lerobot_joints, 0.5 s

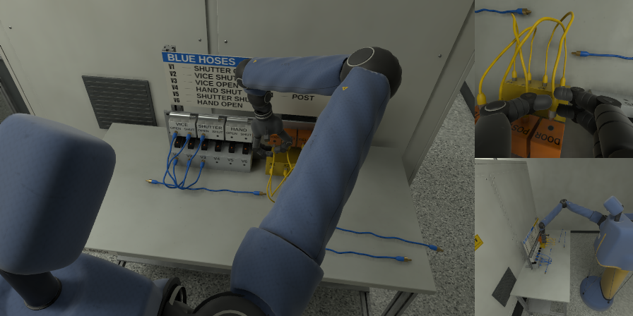R joints 111 25 -129 88 -73 11 56, 866 -271 145, 3 -24 -97, -3 97 -25, 4, tips 0 -15 157, 15 8 160, -15 15 160. Torso joints 762. Base. Camera -105 -270 1073, 70 10 -71, 14 -99 0
{"j1.pos": 111.2, "j2.pos": 25.3, "j3.pos": -128.8, "j4.pos": 88.4, "j5.pos": -72.9, "j6.pos": 10.8, "j7.pos": 56.5, "grip.pos": 2, "thumb_x.pos": 0.0, "thumb_y.pos": -14.7, "thumb_z.pos": 157.4, "index_x.pos": 15.2, "index_y.pos": 8.5, "index_z.pos": 160.0, "middle_x.pos": -15.2, "middle_y.pos": 14.5, "middle_z.pos": 159.8, "t1.pos": 761.5, "forward.pos": 0.0, "left.pos": 0.0, "turn_left.pos": 0.0}

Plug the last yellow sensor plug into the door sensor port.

{"j1.pos": 110.5, "j2.pos": 23.8, "j3.pos": -129.5, "j4.pos": 84.3, "j5.pos": -73.1, "j6.pos": 13.4, "j7.pos": 50.0, "grip.pos": 0, "thumb_x.pos": 0.0, "thumb_y.pos": 2.9, "thumb_z.pos": 146.4, "index_x.pos": 15.2, "index_y.pos": -7.4, "index_z.pos": 150.1, "middle_x.pos": -15.2, "middle_y.pos": -2.4, "middle_z.pos": 150.8, "t1.pos": 761.6, "forward.pos": 0.0, "left.pos": 0.0, "turn_left.pos": 0.0}
